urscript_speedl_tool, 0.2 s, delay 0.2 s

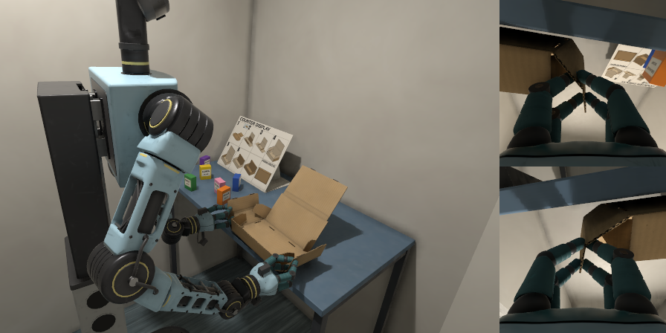R 153 591 678, 81 0 59, -59 -11 80, 0, tips 19 -3 128, 19 9 131, -19 3 130, -19 -9 131. L -43 592 946, 81 0 59, -58 13 80, 0, tips 21 -1 128, 19 -14 132, -19 -3 129, -19 9 131. Base. Camera 1457, 2 39 92, 100 -6 0

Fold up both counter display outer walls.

speedl(in_tool([0.003, -0.005, 0.015, -0.01, -0.01, 0.11]), a=5) # right
rq_move(255) # right
set_thumb([0.000, -0.106, 0.070]) # right
set_index([0.000, 0.190, 0.135]) # right
set_middle([0.000, 0.170, 0.130]) # right
set_ring([0.000, -0.185, 0.135]) # right
speedl(in_tool([0.001, 0.009, 0.013, -0.01, 0.03, -0.08]), a=5) # left
rq_move(255) # left
set_thumb([0.010, 0.107, 0.076]) # left
set_index([0.000, -0.213, 0.140]) # left
set_middle([0.000, -0.160, 0.125]) # left
set_ring([0.000, 0.185, 0.135]) # left
set_base([0.000, 0.000, 0.00])
